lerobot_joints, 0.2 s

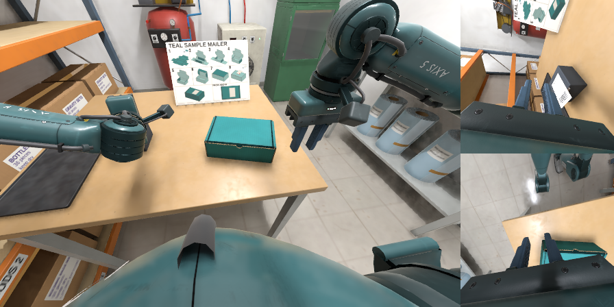R joints 94 57 -68 126 -74 108 -109, 340 -218 191, 1 0 -100, -1 100 0, 30. L joints 117 38 -124 129 25 -94 22, 525 200 206, 92 30 -25, -26 1 -96, 24. Torso joints 304. Base. Camera 108 -13 433, 68 -10 -72, -15 -99 0
{"right_j1.pos": 93.6, "right_j2.pos": 57.5, "right_j3.pos": -68.4, "right_j4.pos": 125.9, "right_j5.pos": -73.6, "right_j6.pos": 108.3, "right_j7.pos": -108.9, "right_grip.pos": 27, "left_j1.pos": 116.7, "left_j2.pos": 37.8, "left_j3.pos": -123.6, "left_j4.pos": 128.9, "left_j5.pos": 24.9, "left_j6.pos": -93.8, "left_j7.pos": 22.3, "left_grip.pos": 22, "t1.pos": 304.4, "forward.pos": 0.0, "left.pos": 0.0, "turn_left.pos": 0.0}

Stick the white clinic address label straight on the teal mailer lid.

{"right_j1.pos": 93.5, "right_j2.pos": 57.4, "right_j3.pos": -68.5, "right_j4.pos": 125.7, "right_j5.pos": -73.7, "right_j6.pos": 108.3, "right_j7.pos": -109.0, "right_grip.pos": 27, "left_j1.pos": 116.6, "left_j2.pos": 37.8, "left_j3.pos": -123.6, "left_j4.pos": 128.6, "left_j5.pos": 24.9, "left_j6.pos": -93.6, "left_j7.pos": 22.3, "left_grip.pos": 22, "t1.pos": 304.4, "forward.pos": -10.4, "left.pos": -11.2, "turn_left.pos": 2.4}
